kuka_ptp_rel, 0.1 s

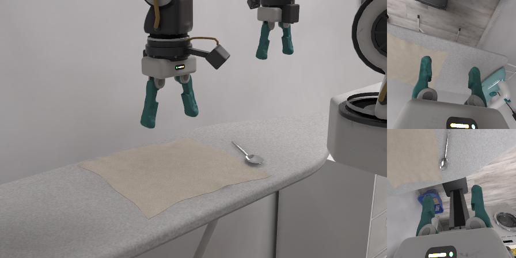R joints -14 18 4 107 -2 55 19, 438 -60 1126, 0 0 -100, 0 -100 0, 72. L joints 25 10 2 128 -1 41 -22, 353 301 1079, 0 0 -100, 0 100 0, 72. Torso joints 775. Camera -229 790 1299, 70 -65 -31, -68 -73 -1

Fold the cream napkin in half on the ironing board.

R: PTP_REL {A1 -0.06, A2 0.09, A3 0.02, A4 -0.15, A5 -0.01, A6 0.14, A7 0.08}
L: PTP_REL {A1 0.05, A2 0.09, A3 -0.02, A4 -0.12, A5 0.00, A6 0.13, A7 -0.08}
